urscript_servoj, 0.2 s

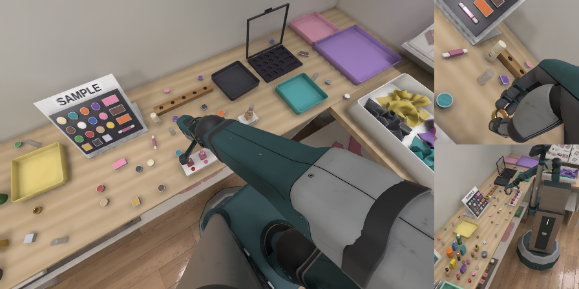R joints -90 1 129 12 1, 42 457 99, -1 2 -100, 0 100 2, 15, tips 15 32 125, 21 61 126, 4 63 125. Torso joints 480. Base. Head 52 69. Camera -25 217 606, 23 28 -93, 78 -62 0
servoj([-1.5769, 0.0142, 2.2518, 0.2046, 0.0098])
rq_move(215)
set_thumb([0.015, 0.032, 0.125])
set_index([0.021, 0.061, 0.126])
set_middle([0.004, 0.063, 0.125])
set_torso([0.480])
set_base([0.000, 0.000, 0.0000])
set_head([0.8996, 1.1997])

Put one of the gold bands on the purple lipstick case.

servoj([-1.5244, -0.0639, 2.2813, 0.2535, 0.0097])
rq_move(254)
set_thumb([0.017, 0.048, 0.120])
set_index([0.020, 0.050, 0.122])
set_middle([0.004, 0.058, 0.123])
